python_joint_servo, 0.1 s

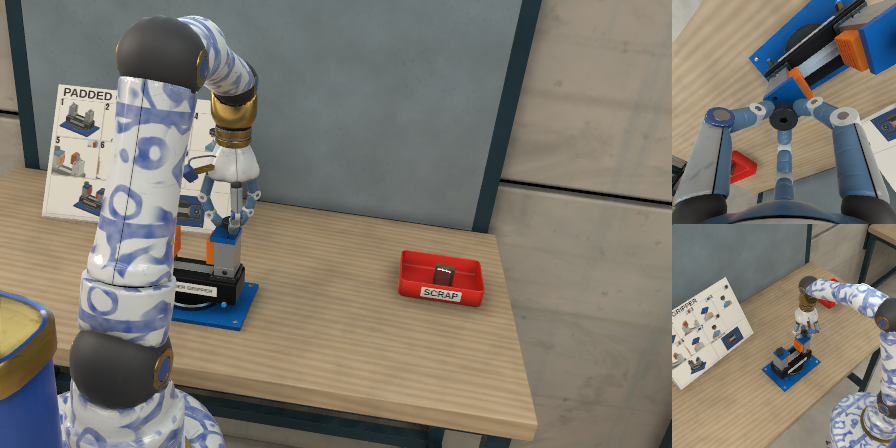R joints 0 15 7 100 -2 65 -24, 491 40 178, 1 0 -100, 86 51 1, 25, tips 0 -20 145, 19 9 146, -17 11 145. Torso joints 501. Camera -469 -332 706, 88 17 -45, 24 -97 10
arm.servo_j([0.006, 0.254, 0.118, 1.737, -0.037, 1.140, -0.414])
arm.gripper.move(0.025)
arm.move_thumb(0.000, -0.020, 0.145)
arm.move_index(0.019, 0.009, 0.146)
arm.move_middle(-0.017, 0.011, 0.145)
torso.move(0.501)

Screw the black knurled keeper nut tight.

arm.servo_j([-0.046, 0.253, 0.053, 1.735, -0.011, 1.143, 0.043])
arm.gripper.move(0.011)
arm.move_thumb(0.000, -0.011, 0.141)
arm.move_index(0.004, 0.003, 0.139)
arm.move_middle(-0.005, 0.002, 0.138)
